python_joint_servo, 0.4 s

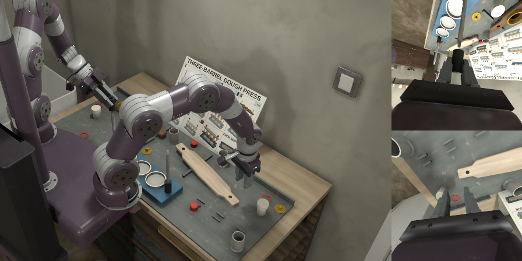R joints 25 30 37 78 0 33 -7, 453 -372 142, 4 -2 -100, 31 95 0, 34. L joints 25 11 15 133 -115 -51 27, 346 147 282, 22 -67 -71, 95 31 0, 24. Torso joints 776. Base. Camera -467 -836 1226, 61 45 -65, 62 -78 4
right.servo_j([0.437, 0.517, 0.650, 1.360, 0.002, 0.570, -0.118])
right.gripper.move(0.034)
left.servo_j([0.432, 0.195, 0.261, 2.327, -2.000, -0.885, 0.466])
left.gripper.move(0.024)
torso.move(0.776)
base.move(0.000, 0.000, 0.000)

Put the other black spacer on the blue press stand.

right.servo_j([0.444, 0.574, 0.612, 1.302, -0.001, 0.650, -0.096])
left.servo_j([0.436, 0.199, 0.267, 2.327, -1.997, -0.881, 0.455])
left.gripper.move(0.020)
